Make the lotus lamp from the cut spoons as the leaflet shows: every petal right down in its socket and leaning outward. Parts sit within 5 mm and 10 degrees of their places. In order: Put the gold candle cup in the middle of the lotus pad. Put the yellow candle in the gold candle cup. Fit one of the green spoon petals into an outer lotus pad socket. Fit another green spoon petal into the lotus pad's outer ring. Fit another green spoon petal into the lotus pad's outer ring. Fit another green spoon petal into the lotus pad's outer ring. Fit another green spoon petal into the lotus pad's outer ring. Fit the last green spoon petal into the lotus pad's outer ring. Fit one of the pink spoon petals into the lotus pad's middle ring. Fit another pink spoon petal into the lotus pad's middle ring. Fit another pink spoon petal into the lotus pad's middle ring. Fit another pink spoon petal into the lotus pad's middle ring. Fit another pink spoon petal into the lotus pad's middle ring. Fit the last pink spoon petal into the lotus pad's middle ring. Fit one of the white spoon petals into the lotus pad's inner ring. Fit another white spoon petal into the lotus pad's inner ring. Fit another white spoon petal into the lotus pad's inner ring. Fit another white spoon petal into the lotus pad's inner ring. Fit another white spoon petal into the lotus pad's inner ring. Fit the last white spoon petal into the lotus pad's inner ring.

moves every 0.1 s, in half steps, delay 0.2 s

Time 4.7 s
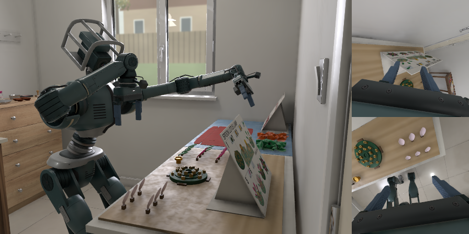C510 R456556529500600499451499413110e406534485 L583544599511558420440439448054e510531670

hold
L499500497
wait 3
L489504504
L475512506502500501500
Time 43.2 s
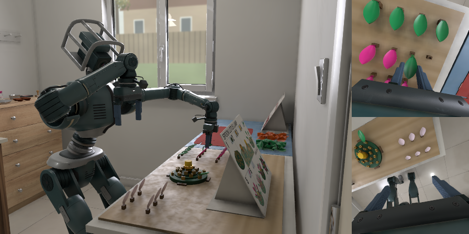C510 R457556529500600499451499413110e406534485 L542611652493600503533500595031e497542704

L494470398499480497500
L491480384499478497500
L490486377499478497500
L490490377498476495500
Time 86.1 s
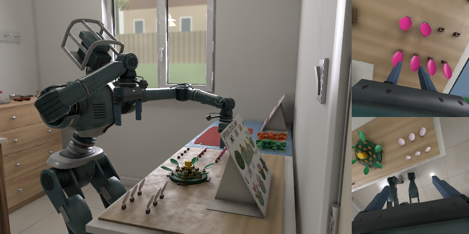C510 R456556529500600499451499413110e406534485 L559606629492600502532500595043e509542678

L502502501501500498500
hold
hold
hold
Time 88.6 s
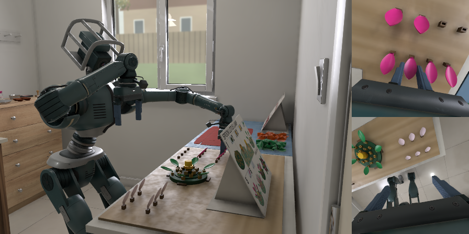C510 R457556529500600499451499413110e406534485 L560615632493600502533500594031e509545680

L495468487
L486468472
L476474443
L464478415498500499500e507482466
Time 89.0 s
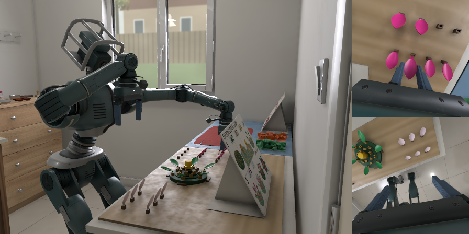C510 R457556529500600499451499413110e406534485 L559609630493600502533500594031e509543680

L456484399499500497500
L452486393500500496500
L450488387497500497500
L450488387497500497500
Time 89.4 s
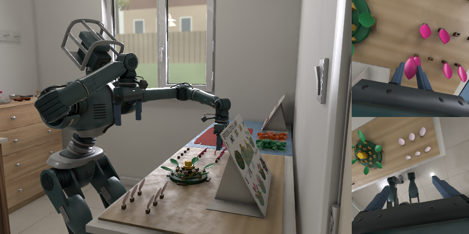C510 R456556529500600499451499413110e406534485 L551604611495600502533500594031e510540672

L450492387499500497500
L450492387499500497500
L452494393497500497500
L457496401498500495500e489494418
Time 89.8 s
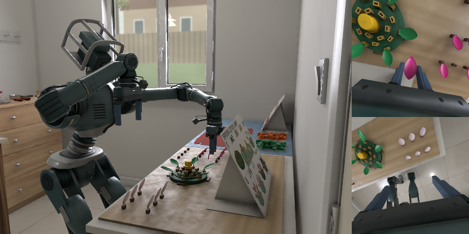C510 R456556529500600499451499413110e406534485 L540602587497600501533500594031e512539657

L463502417e486496430
L471506434e486504443
L482514461e491506461
L493518481e495506482
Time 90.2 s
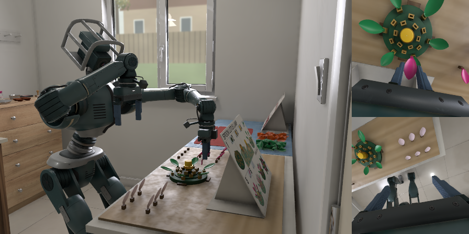C510 R456556529500600499451499413110e406534485 L531601567500600501533499594031e509538639

L498512495e499508497
hold
L500500500
hold
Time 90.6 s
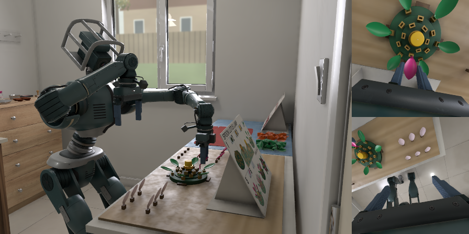C510 R457556529500600499451499413110e406534485 L530604563500600500533500594031e508540634

L500502500
L500504500
L499508497501500498500
L499510497
L501512498
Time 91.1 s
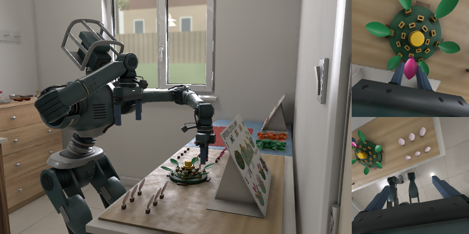C510 R456556529500600499451499413110e406534485 L530605563500600500533500594031e508541634

L500512500
L500514500
L500512500
L500512500
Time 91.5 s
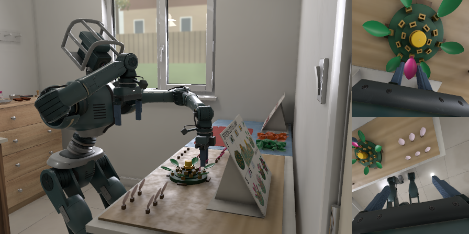C510 R457556529500600499451499413110e406534485 L530607563501600501533499594031e508542633

L500510500
L500508500
L500504500
hold
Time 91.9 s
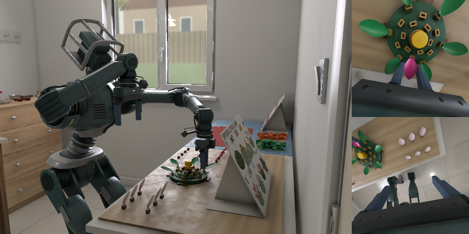C510 R456556529500600499451499413110e406534485 L530610563501600501533499594031e508543633

hold
L499502502500500500515
L499502502500500500510
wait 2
L501494498
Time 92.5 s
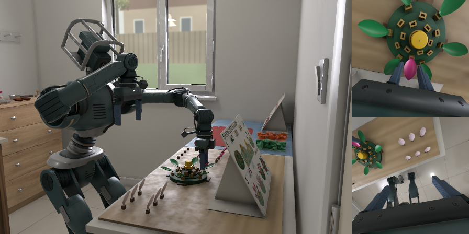C510 R456556529500600499451499413110e406534485 L530610563501600501533499594041e508543633

L501486498
L503474503
L505462513
L515462535
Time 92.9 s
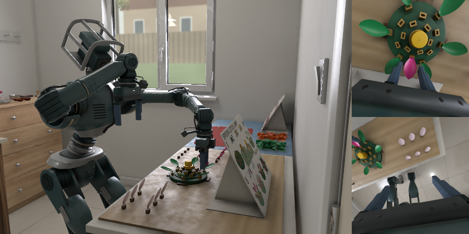C510 R456556529500600499451499413110e406534485 L530609563501600501533499594041e508543633

L528472563499500502500
L538486590500500504505
L546494607
L550502613503500503500
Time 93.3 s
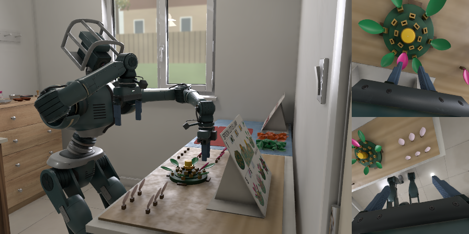C510 R456556529500600500451500413110e406534485 L533602570500600501533499594041e510539641

L549504615503500503497
L549506615502502505500e497500580
L549508615e492498575
L550508613503500503500
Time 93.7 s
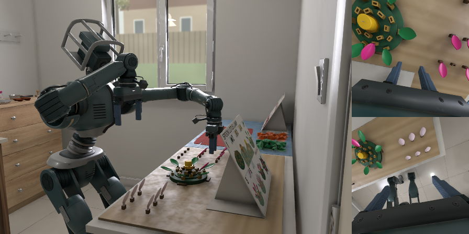C510 R456556529500600500451500413110e406534485 L543601594498600501533500594043e512539660

L549508615503500503500
L548510612503500503500
L547512609503500503500
L542512596501500503500
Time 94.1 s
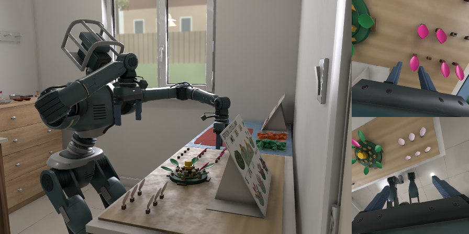C510 R456556529500600499451499413110e406534485 L554603619495600502534500594043e510540675

L534512579
L524512557502500501500
L515514535
L508512517
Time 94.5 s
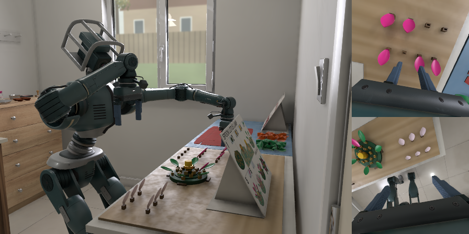C510 R457556529500600499451499413110e406534485 L563606639493600502534500594043e508542683

hold
hold
hold
hold
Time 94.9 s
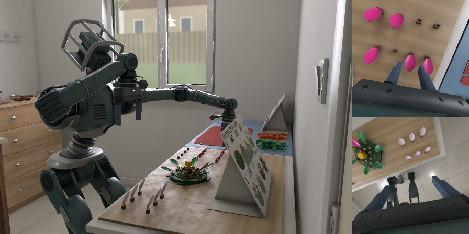C510 R456556529500600499451499413110e406534485 L565608644492600503534500594043e507543684

hold
hold
L499500497
hold
hold
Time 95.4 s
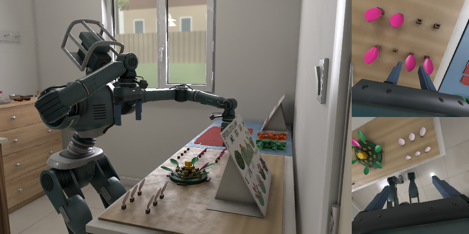C510 R456556529500600499451499413110e406534485 L565608644492600503534500594043e507543684

hold
L499510502498498499500
L500520504
L498528504498498499500
L499530502
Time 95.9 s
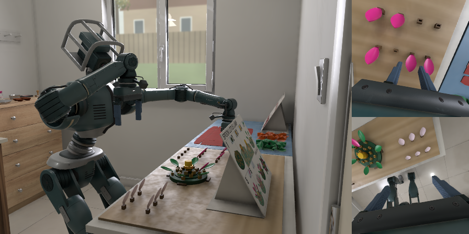C510 R456556529500600499451499413110e406534485 L565609644493600503534500594043e507544684

L497526501
L500516500
L500508500
hold
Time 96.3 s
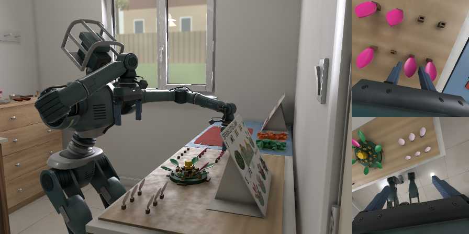C510 R456556529500600499451499413110e406534485 L564614644493600502533501595043e507546685

hold
L500500500500500500484
hold
hold
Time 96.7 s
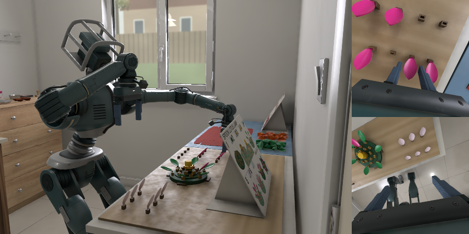C510 R456556529500600499451499413110e406534485 L564616644493600502533501595043e507546684

hold
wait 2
L500494500500500500495
L500486500
L501476498e498486499
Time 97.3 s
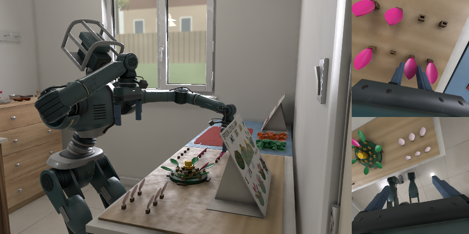C510 R456556529500600499451499413110e406534485 L564616644493600502533501595031e507546684

L500472496e502480496
L494472484500498500500e502484496
L481478469500492500500
L465480442501478498500
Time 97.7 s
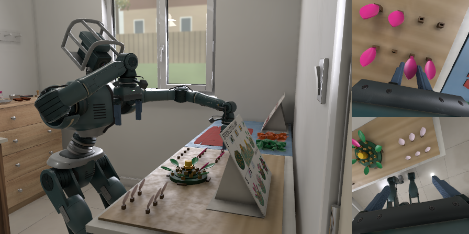C510 R457556529500600499451499413110e406534485 L564611644493600502533501595031e507544684

L453484419499462497500
L445486404499452497500
L441488398499446497500
L440490396500444496500
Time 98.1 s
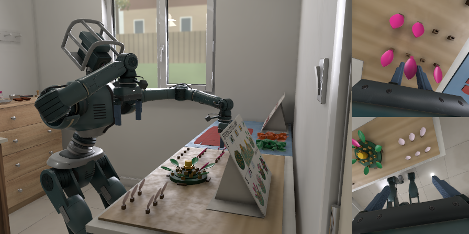C510 R456556529500600499451499413110e406534485 L558607633494600501517500599031e508542683

L440490396500444496500e511482452
L439490398499444497500
L440490400499444497500
L443492404501446498500
